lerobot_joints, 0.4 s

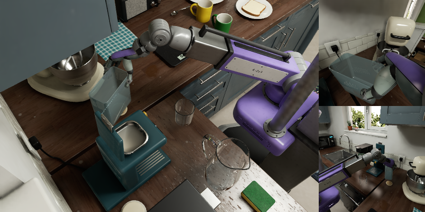R joints -55 114 112 6 -66 40, 407 602 213, -24 50 -83, 90 44 0, 70, tips 15 6 123, 21 92 122, 4 89 123, -12 89 120, -28 86 105. Torso joints 538. Camera -155 865 952, 43 -35 -83, -63 -77 0
{"j1.pos": -54.8, "j2.pos": 114.4, "j3.pos": 111.6, "j4.pos": 6.0, "j5.pos": -66.3, "j6.pos": 40.4, "grip.pos": 75, "thumb_x.pos": 15.0, "thumb_y.pos": 5.6, "thumb_z.pos": 122.9, "index_x.pos": 20.6, "index_y.pos": 92.2, "index_z.pos": 121.9, "middle_x.pos": 3.9, "middle_y.pos": 89.3, "middle_z.pos": 123.1, "ring_x.pos": -12.5, "ring_y.pos": 89.1, "ring_z.pos": 120.1, "little_x.pos": -27.6, "little_y.pos": 86.5, "little_z.pos": 105.1, "t1.pos": 537.8}

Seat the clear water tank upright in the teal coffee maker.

{"j1.pos": -54.8, "j2.pos": 111.5, "j3.pos": 98.6, "j4.pos": 6.2, "j5.pos": -63.3, "j6.pos": 40.0, "grip.pos": 62, "thumb_x.pos": 15.0, "thumb_y.pos": 30.7, "thumb_z.pos": 118.9, "index_x.pos": 20.8, "index_y.pos": 88.6, "index_z.pos": 122.7, "middle_x.pos": 3.9, "middle_y.pos": 80.5, "middle_z.pos": 123.1, "ring_x.pos": -12.5, "ring_y.pos": 87.1, "ring_z.pos": 120.1, "little_x.pos": -27.5, "little_y.pos": 86.6, "little_z.pos": 105.7, "t1.pos": 570.3}
